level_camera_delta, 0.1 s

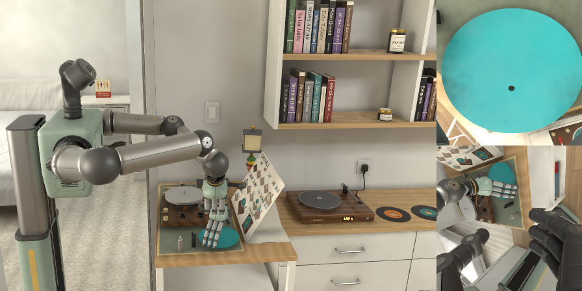R -1 619 1277, -1 79 61, 1 61 -79, 50, tips 0 -35 145, 23 33 147, 0 33 147, -23 33 146. L 21 922 1566, -1 100 -1, 39 2 92, 126, tips 0 102 126, 23 -101 130, 0 -101 129, -23 -101 130. Base. Camera 954, 1 32 95, 100 -2 0

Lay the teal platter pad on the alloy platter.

R500500500500500500499t500500500i500500500m500500500r500500500 L501509500500500500500t500499501i500499500m500500500r500499500 B500500500
